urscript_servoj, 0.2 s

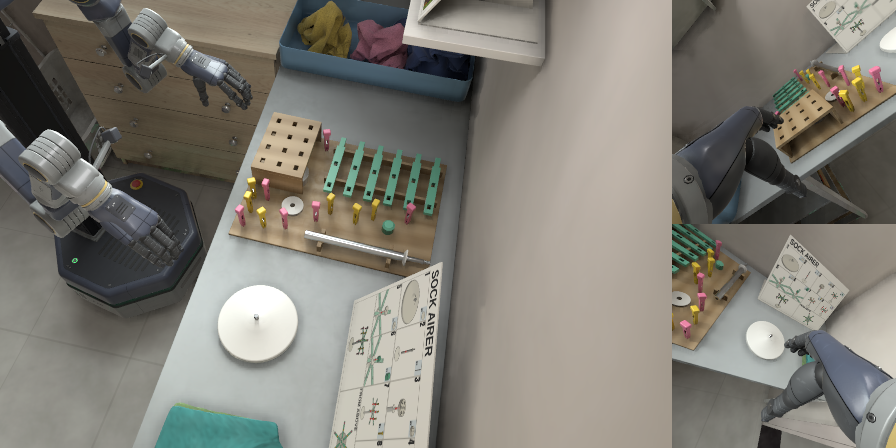R joints 12 54 -3 95 9 -113 -4, 554 -261 1023, 0 0 -100, 100 0 0, 96, tips 15 -12 123, 21 106 124, 4 106 125, -13 107 122, -28 104 102. L joints 21 14 -36 132 -12 -93 19, 447 170 941, 28 4 -96, -95 -11 -29, 96, tips 15 12 123, 21 -106 124, 4 -106 125, -13 -107 122, -28 -104 102. Torso joints 530. Base. Camera 1053 -562 1893, -19 48 -86, 91 41 3
servoj([0.2161, 0.9511, -0.0465, 1.6648, 0.1566, -1.9722, -0.0672]) # right
rq_move(0) # right
set_thumb([0.015, -0.012, 0.123]) # right
set_index([0.021, 0.106, 0.124]) # right
set_middle([0.004, 0.106, 0.125]) # right
set_ring([-0.013, 0.107, 0.122]) # right
set_little([-0.028, 0.104, 0.102]) # right
servoj([0.3649, 0.2452, -0.6350, 2.3052, -0.2077, -1.6280, 0.3230]) # left
rq_move(0) # left
set_thumb([0.015, 0.012, 0.123]) # left
set_index([0.021, -0.106, 0.124]) # left
set_middle([0.004, -0.106, 0.125]) # left
set_ring([-0.013, -0.107, 0.122]) # left
set_little([-0.028, -0.104, 0.102]) # left
set_torso([0.530])
set_base([0.000, 0.000, 0.0000])

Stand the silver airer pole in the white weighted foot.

servoj([0.2160, 0.9503, -0.0466, 1.6644, 0.1564, -1.9708, -0.0672]) # right
servoj([0.3507, -0.0637, -0.6999, 2.2864, -0.4532, -1.2935, 0.3647]) # left
